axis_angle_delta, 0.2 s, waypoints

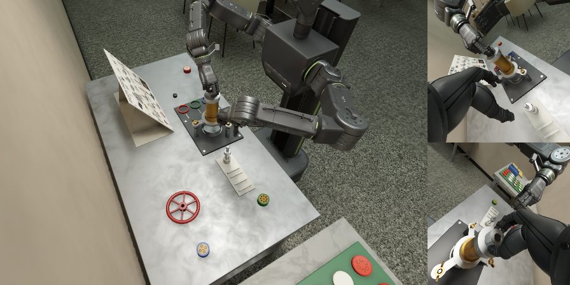R 455 -17 249, 0 0 -100, 7 100 0, 30, tips 13 17 104, 21 60 105, 5 60 105, -9 35 48, -18 34 44. L 488 178 248, 0 -1 -100, 2 100 -1, 66, tips 12 0 105, 20 -79 106, 5 -79 106, -8 -34 56, -18 -33 50. Base. Camera 816 653 916, -29 -53 -80, -88 48 0

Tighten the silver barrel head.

right position: 0.0 -0.1 0.1; rotation: 0.00 0.00 -1.00 12.5; gripper: 1.5; thumb: 0.3 2.7 -0.8; index: -0.2 -1.4 -0.4; middle: 0.0 -1.5 -0.5; ring: 0.0 0.0 0.0; little: 0.0 0.0 0.0
left position: 0.0 0.0 0.0; rotation: 0.97 -0.25 0.04 0.1; gripper: 6.6; thumb: 0.0 0.0 0.0; index: 0.0 0.0 0.0; middle: 0.0 0.0 0.0; ring: 0.0 0.0 0.0; little: 0.0 0.0 0.0
base: 0.0 0.0 0.0
